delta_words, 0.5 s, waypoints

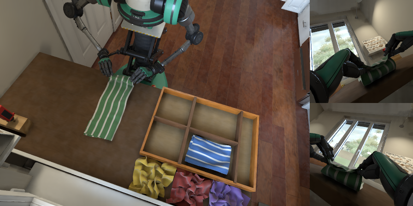R -204 964 712, 33 31 -89, 3 -95 -32, 0, tips 14 41 125, 21 53 126, 3 49 125, -12 47 122, -27 49 109. L -75 971 686, -75 32 -58, 20 94 26, 0, tips 15 -35 126, 21 -49 125, 4 -49 127, -13 -47 122, -28 -48 110. Base. Camera 1764, 6 88 47, 100 -7 0

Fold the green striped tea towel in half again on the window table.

R left 3 up 11 near 6 tipaway 2t505532485i499479490m502493496r500500500l500501500 L left 2 up 12 near 7 tipaway 2 tipright 1t501481494i499509496m500506497r500500500l500500500
